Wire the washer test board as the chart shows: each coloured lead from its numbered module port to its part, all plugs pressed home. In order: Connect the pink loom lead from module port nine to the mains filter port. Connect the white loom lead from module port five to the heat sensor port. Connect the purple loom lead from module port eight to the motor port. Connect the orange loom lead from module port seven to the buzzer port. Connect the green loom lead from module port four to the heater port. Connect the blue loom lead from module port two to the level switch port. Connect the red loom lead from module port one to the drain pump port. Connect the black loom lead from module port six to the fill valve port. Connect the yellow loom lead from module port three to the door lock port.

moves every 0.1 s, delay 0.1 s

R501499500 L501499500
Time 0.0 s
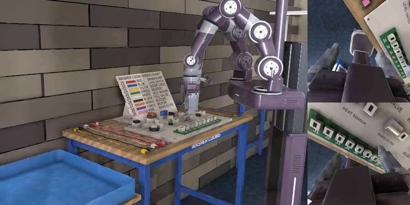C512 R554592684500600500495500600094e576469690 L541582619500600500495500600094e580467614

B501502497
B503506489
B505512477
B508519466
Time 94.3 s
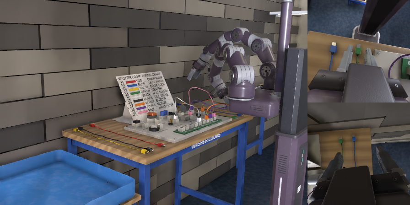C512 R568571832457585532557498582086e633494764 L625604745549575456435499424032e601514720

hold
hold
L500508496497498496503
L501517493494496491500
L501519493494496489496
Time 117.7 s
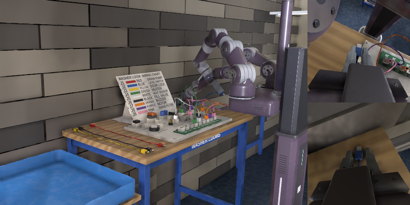C512 R547618839454564561580500561034e621551762 L605581747559576473458500409017e588497709

R500500499500500500466
hold
hold
hold
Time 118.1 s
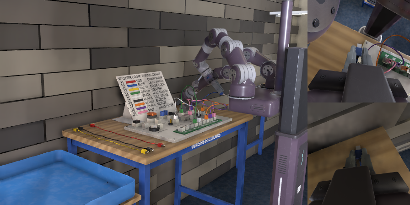C512 R547618839453564561579500561017e621551762 L605581747559576473458500409017e588497709

hold
hold
R501500499
hold
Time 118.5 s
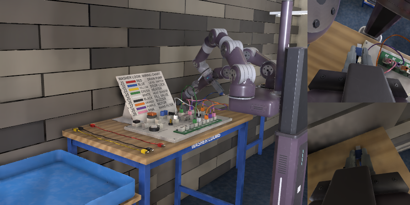C512 R547618839453564561579500561017e621551762 L605581747559576473458500409017e588497709

hold
hold
hold
R505484495e501478500 L499488500e499500501
R510466491e504458496 L497475501e500497498
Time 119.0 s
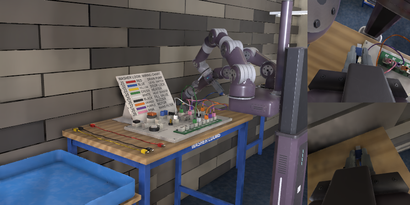C512 R548616839453564561579500561017e621547762 L605579748559576472458500409017e588497709

R513451487 L496464499e501486491
R515444484498501499500 L493460496501501500500
R516445478493504499500 L484464489508505498500
R520453470487508499500 L475473481515509495500
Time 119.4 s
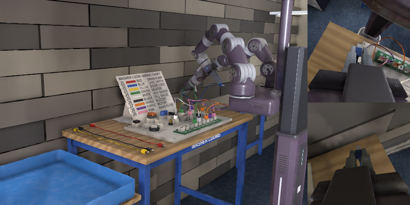C512 R554594832455566560581503559017e626523757 L601563746559577475455506411017e588489703

R523459460484510499500 L470481473517510494500
R525465452483510499500 L467489468516510494500
R527470446483510499500 L467494467515509494500
R528474443483510499500 L467496468515508495500
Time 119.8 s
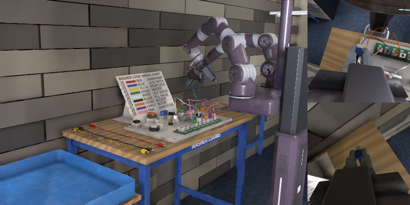C512 R564578812462578549589515544017e633497748 L587558734564575486445532423017e582482691

R528477441483510499500 L467497469516507496500
R528479440482510499500 L467498470517507497500
R528480441482510499500 L467499469518507499500
R527480441482509499500 L467498468518506500500
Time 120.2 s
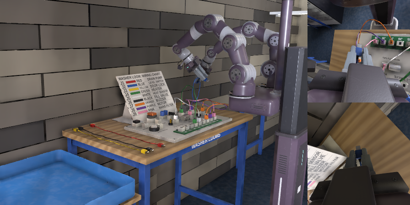C512 R575569787468588534594524525017e645483735 L572557722567574499441553440017e575479681

R525480439482509500500 L466499468519505501500
R521480436483510500500 L466501469519506503500
R511483435483510499500 L466501469519506506500
R501487436482509499500 L466500469519506507500
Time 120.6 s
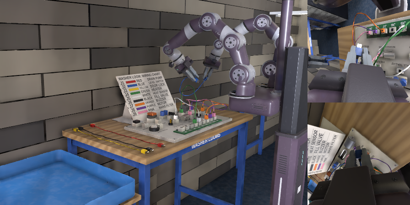C512 R583561760471594517596529504017e656475726 L556556708565574515435566462017e569478670

R489491436482509499500 L465499469519507509500
R480495434482509500500 L464499470518507511500
R476498434483509500500 L465500470517508512500
R476499435483510501500 L467501470517509514500
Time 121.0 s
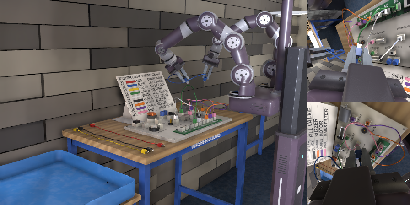C512 R576559736472596500595528486017e654473724 L542556697558576529424564485017e566478663

R476499435482510501500 L466500470516510516500
R476499436482509501500 L464498469515511517500
R474497437483509501500 L464498468514512518500
R473495438483510501500 L465501468512512518500
